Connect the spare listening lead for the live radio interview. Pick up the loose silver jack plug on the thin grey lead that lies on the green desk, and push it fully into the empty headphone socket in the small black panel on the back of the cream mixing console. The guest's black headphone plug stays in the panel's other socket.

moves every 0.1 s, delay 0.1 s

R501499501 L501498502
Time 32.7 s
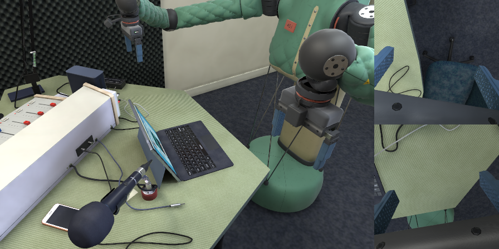C538 R444618516500600500449499586110e475613628 L559603358500600500550500413110e675599367

L500498502
L497499503500501500500
L492501506500503500500
L486504509501505500500e481502500
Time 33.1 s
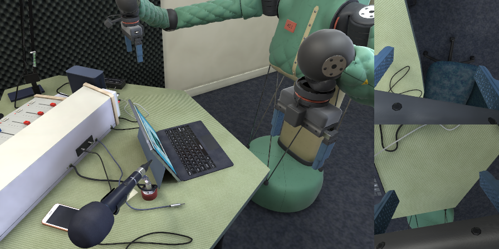C538 R444618516500600501449499586110e475614628 L559603358500600500549500413110e674599367

L479506513501507499500e476498499
L475507515501509499500e472497499
R500499502 L470509519501511499500e467499500
L465509522502512499500e463497501
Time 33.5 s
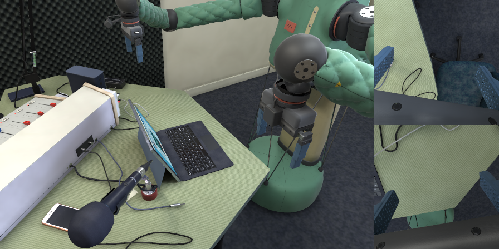C538 R444618516500600501449499586110e475614628 L549607363501600502539501408110e667598366

L462511526501514499500e459495502
L460511529501515498500e455496504
L456511533500517498500e451490505
L455511535500518498500e448487507
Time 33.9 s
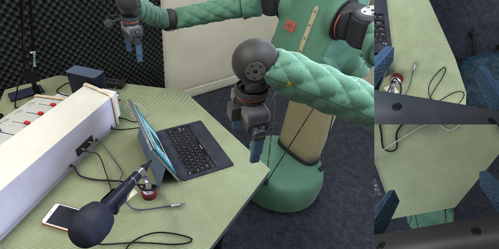C538 R444618516500600501449499586110e475613628 L533612374504600503519503402110e653596367

L454510537499519498500e446485509
L455509538499519497500e447479511
Re499501495 L457509537498519497500e446475514
L458507536497519497500e446473516
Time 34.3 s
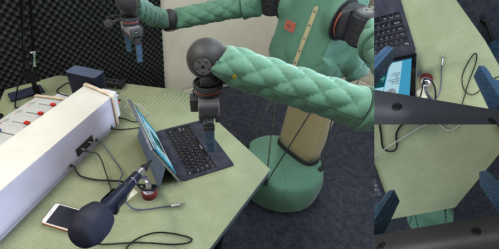C538 R444618516500600501449499586110e475613628 L513617389510600501492501400110e633588370

Re499500496 L460506535495519496500e446470519
L463504532494518496500e448467522
L466503529494518496500e451467524
L470500523494517496500e453465526
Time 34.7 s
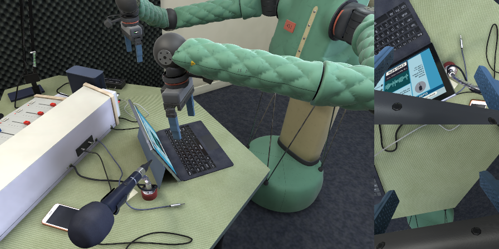C538 R444618516500600500449500586110e475613628 L496621402515598490465496406110e614574376

L473498519493516495500e457464528
L476496514492515495500e459464530
L478494510492514496500e464466530
L481491505491512496500e467469530
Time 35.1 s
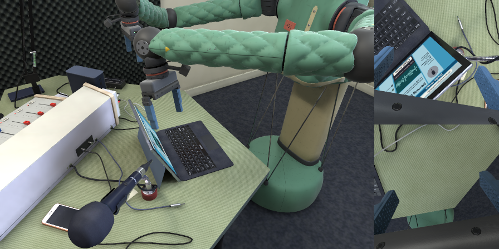C538 R444618517500600500449500586110e475613628 L485621409519595476444491418110e598557387

L483488502491511496500e469469531
L486487499492510496500e473471530
L487486497492509497500e476474529
R502498499 L490486495493508497500e479479526
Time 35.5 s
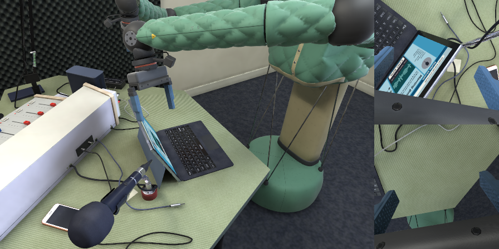C538 R444618517500600500449500586110e475613628 L477617410520590462431485429110e588542398

L492486494493506497500e481482525
L494487494494505498500e483487521
L495488495495504499500e485492518
L497489496496503499500e487496514
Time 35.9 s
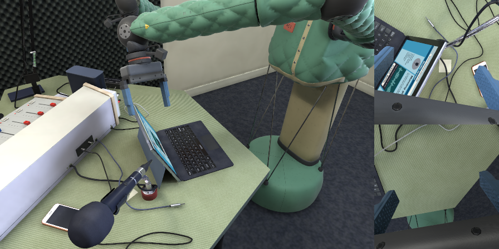C538 R444618517500600500449500586110e475613628 L473612408520586452424482437110e583531406

L499493498e488501511
L500496498499501500500
hold
hold
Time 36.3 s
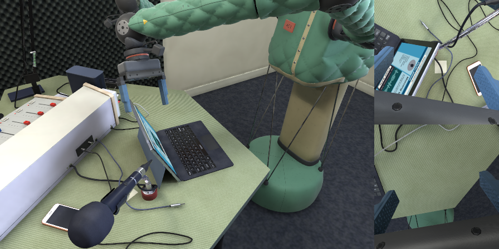C538 R444618517500600500449500586110e475613628 L472610407519584449423481440110e582527410

hold
hold
L502498500
L503497500
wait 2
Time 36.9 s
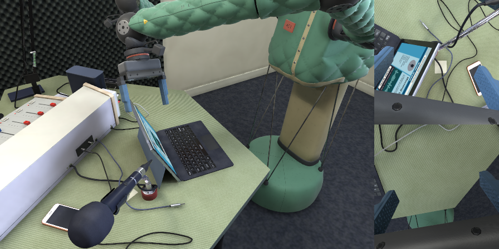C538 R444618517500600500449500586110e475613628 L472609407519584449423481439110e583527410

hold
L494504494501499499491
L486510487502499498474
L476516480504498497500e468533514
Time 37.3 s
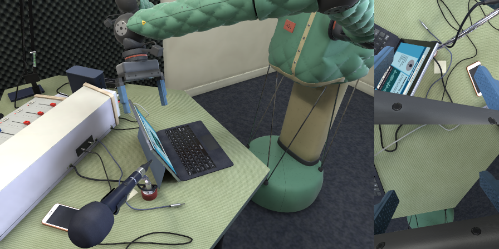C538 R444618517500600500449500586110e475613628 L469611404521584451423483438090e580531410

L470520476505497497477e461540519
L468525474504497497500e457548523
L470531474504498496487e456555527
L475535476503499497500e458558528
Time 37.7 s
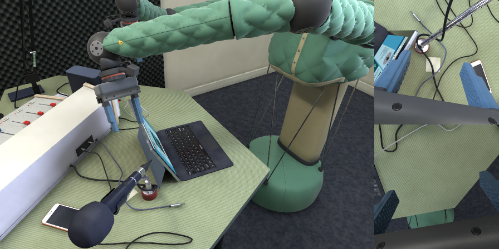C538 R444618517500600500449500586110e475613628 L458620395527586457425491435057e570541415

L480538478502499498491e461559529
L487543480502499498500e465561529
L492547484501499498492
L496550487500500498500
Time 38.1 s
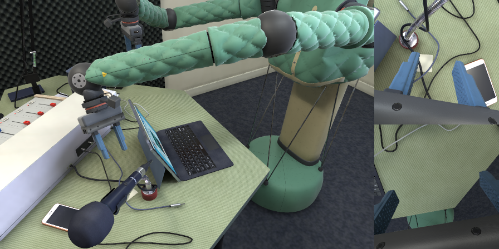C538 R444618517500600500449500586110e475612628 L449638386532587461426497433038e558560423

L500550488500500499497
L506547488500500499500
L511542489
L512532492
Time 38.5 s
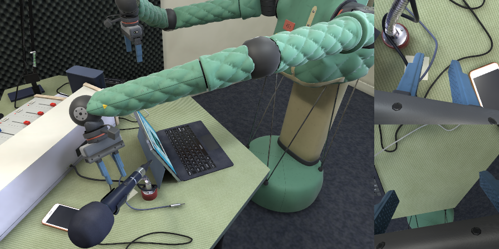C538 R444618517500600500449500586110e475613628 L449659381534586462426500432034e552578428

L510520493
L507509496
hold
hold
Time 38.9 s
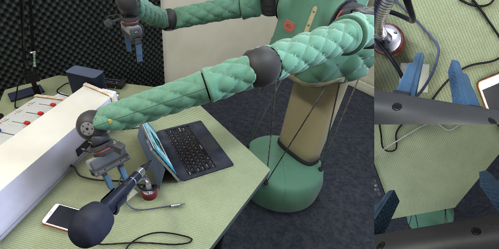C538 R444618517500600500449500586110e475613628 L451667379534586462426499432034e554584426

hold
L505505497
L508511494
L510516492
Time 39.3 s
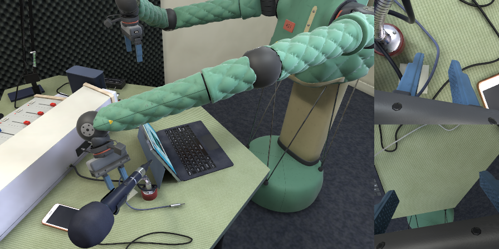C538 R444618517500600500449500586110e475613628 L452669377534586462426499432034e554585425

L509516492
L509515494
L508510495
L506504497
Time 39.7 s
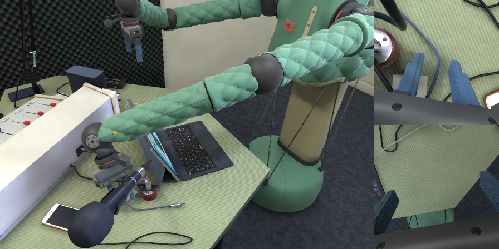C538 R444618517500600500449500586110e475613628 L455676374534586462426499432034e555589423

hold
hold
L503498501500500500465
hold
hold
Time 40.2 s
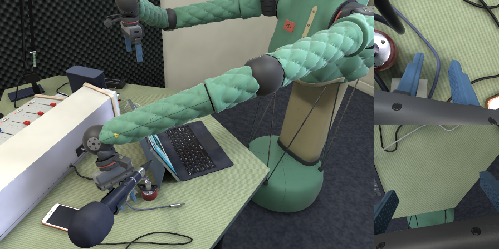C538 R444618517500600500449500586110e475613628 L455676374534586462426499432028e556589423

hold
L503498500
hold
L502497500500500501500
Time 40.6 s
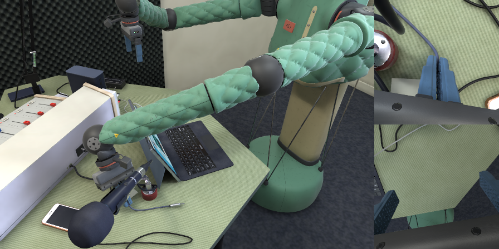C538 R444618517500600500449500586110e475613628 L455676374534586462426499432003e556589423

L496488499499501503500
L490477496498502506500
L484467495497503509500
L482460494496504511500
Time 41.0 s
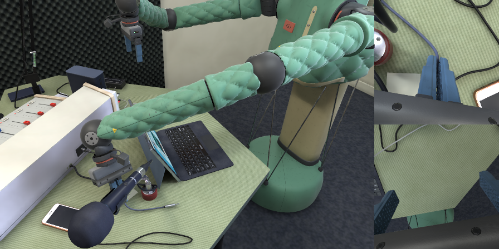C538 R444618517500600500449500586110e475613628 L450669373527587459425492434003e557584421

L479456498497504511500e491489511
Re500505493 L477454502498503510500e488490518
L476452507500502510500e485492521
L477452511502502509500
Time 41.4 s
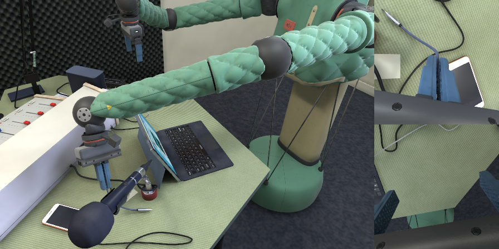C538 R444618517500600500449500586110e475614628 L440651373512589455424479438003e557573422

L482451517504501507500
L489455523506500505500
L497464532509499504500
L502475541512498502500e492496511
